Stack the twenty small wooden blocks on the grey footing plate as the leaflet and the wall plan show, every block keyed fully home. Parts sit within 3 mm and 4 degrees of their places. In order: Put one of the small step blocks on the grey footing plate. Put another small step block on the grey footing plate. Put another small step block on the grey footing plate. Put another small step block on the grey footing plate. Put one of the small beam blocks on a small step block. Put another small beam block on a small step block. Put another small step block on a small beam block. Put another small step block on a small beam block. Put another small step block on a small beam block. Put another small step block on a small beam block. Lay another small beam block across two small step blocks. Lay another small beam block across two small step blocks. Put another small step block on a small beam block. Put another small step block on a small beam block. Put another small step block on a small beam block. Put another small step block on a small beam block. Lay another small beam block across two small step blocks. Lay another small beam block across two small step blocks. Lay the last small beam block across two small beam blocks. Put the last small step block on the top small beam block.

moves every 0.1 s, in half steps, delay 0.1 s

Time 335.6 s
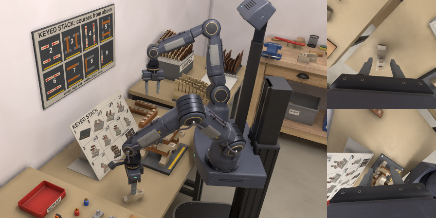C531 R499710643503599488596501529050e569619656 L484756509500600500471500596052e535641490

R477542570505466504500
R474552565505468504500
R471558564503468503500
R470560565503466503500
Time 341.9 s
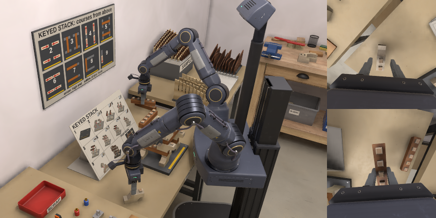C531 R486747681500600500518500598029e546634668 L484756509500600500471500596052e535641490

R552448445501466498500
R553444441501464498500
R553444441500466500500
R554446444498466499500
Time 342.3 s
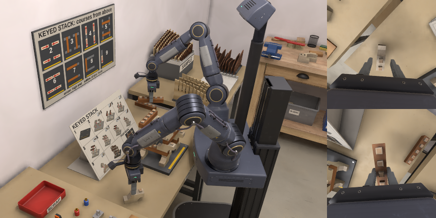C531 R498735668500600500491500600029e560625664 L484756509500600500471500596052e535641490

R555444442498466499500
R555444442499466497500
R553446441501466498500
R552448439500466500500
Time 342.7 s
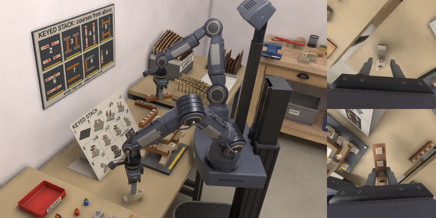C531 R511722654500600500463500593029e576619660 L484756509500600500471500596052e535641490

R551452436498466499500
R544458427498466499500
R534466419498470499500
R522476412499472497500
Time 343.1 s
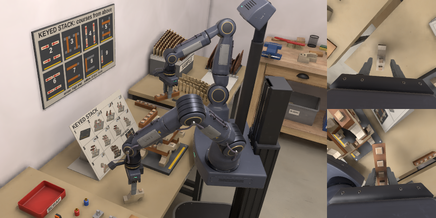C531 R521712640500600500440500580029e589618658 L484756509500600500471500596052e535641490

R513486406499476497500
R504496407500478500500
R500500408499478502500
R499498405497480501500
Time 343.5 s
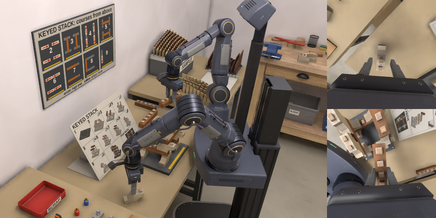C531 R524708620501600501426500567029e585618658 L484756509500600500471500596052e535641490

R499498405498480499500
R501498404498480499500
R505498405497480501500e427508473
R504500413497482501500
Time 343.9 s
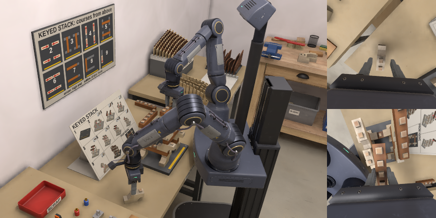C531 R524708599501600501416500555029e570618654 L484756509500600500471500596052e535641490

R501506421498484499500
R498518439500488500500
R499528459499492502500
R498526478
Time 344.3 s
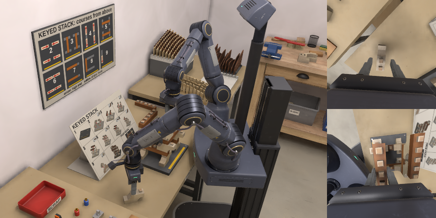C531 R524710582501600501410500544029e555620646 L484756509500600500471500596052e535641490

R499518491
R501508498
hold
hold
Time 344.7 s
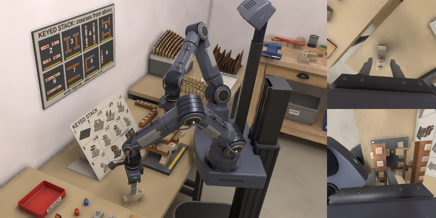C531 R523715578500600500410500543029e551622643 L484756509500600500471500596052e535641490

hold
hold
R501500503
hold
R501498503
R501498503
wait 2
R503500503
R507504505
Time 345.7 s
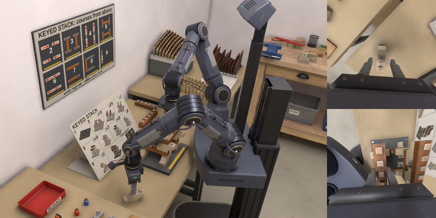C531 R523715579500600500410500543029e551622643 L484756509500600500471500596052e535641490

R507504505498500499500
R505504504
R504504501
R502506501
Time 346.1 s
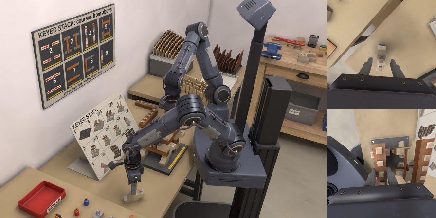C531 R524716579500600499410501543029e552622644 L484756509500600500471500596052e535641490

R502504501
R502504501
R502504501
R502504501
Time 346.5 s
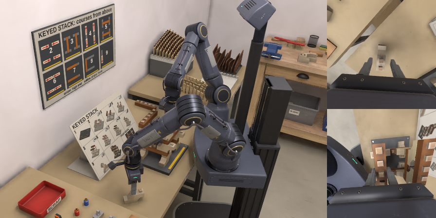C531 R524718579500600499410501543029e551622643 L484756509500600500471500596052e535641490

R502504501500500500500
R502498501
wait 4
R501500503
hold
hold
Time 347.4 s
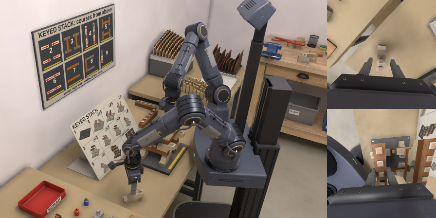C531 R524718579501600499410501543029e551622643 L484756509500600500471500596052e535641490

hold
R502502501
R502506501502500501500
R502508501
R502496501498500499500
hold
